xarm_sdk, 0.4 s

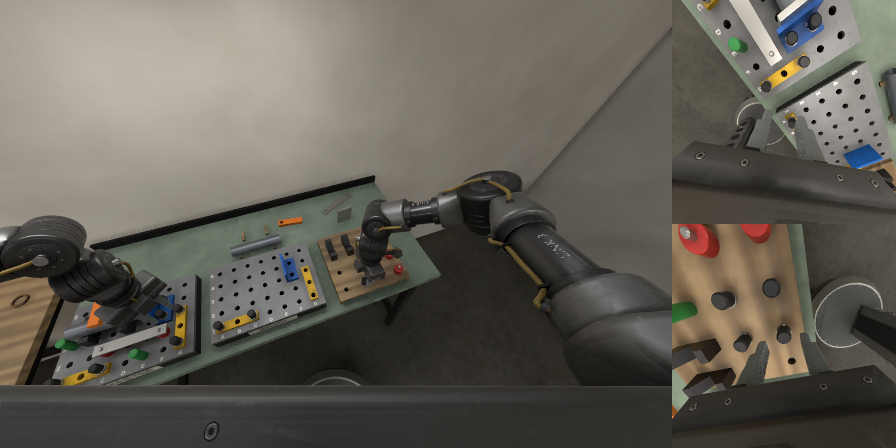R 474 -103 95, 0 0 -100, -94 -35 0, 44. L 310 449 226, 0 1 -100, 90 -43 0, 32. Base. Head 0 51. Camera 126 0 811, 63 0 -78, 0 -100 0
right.set_servo_cartesian([474.3, -102.9, 94.8, -180.0, -0.3, -69.6])
right.set_gripper_position(343)
left.set_servo_cartesian([309.6, 449.5, 226.4, -180.0, -0.3, 64.7])
left.set_gripper_position(246)
base.move(0.0, 0.0, 0.0)
head.move(0.1, 51.1)

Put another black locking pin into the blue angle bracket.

right.set_servo_cartesian([474.4, -103.0, 83.9, -179.9, -0.3, -69.6])
left.set_servo_cartesian([309.6, 449.3, 226.5, -179.9, -0.3, 64.6])
